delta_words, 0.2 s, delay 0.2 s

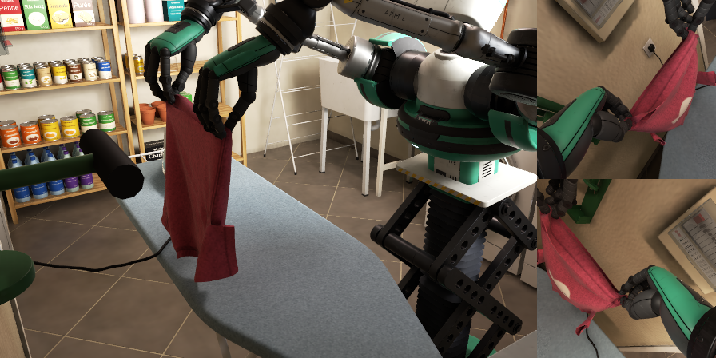R -179 195 875, -13 99 -7, -66 -14 -74, 0, tips 16 47 121, 25 57 125, 4 56 124, -12 51 122, -28 53 109. L -66 199 674, -11 99 -7, 99 12 7, 0, tips 14 -45 121, 18 -58 125, 3 -56 124, -12 -52 122, -28 -54 110. Base. Camera 1388, -1 38 92, 100 2 0

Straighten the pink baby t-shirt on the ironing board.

R right 2 up 5 away 2 cw 7 tipright 2t503526485i495481492m501493497r500500500l500500500 L right 5 up 4 near 1 tipaway 2 ccw 7 tipright 1t506474486i502519492m501507497r500499500l500500500 B500500500
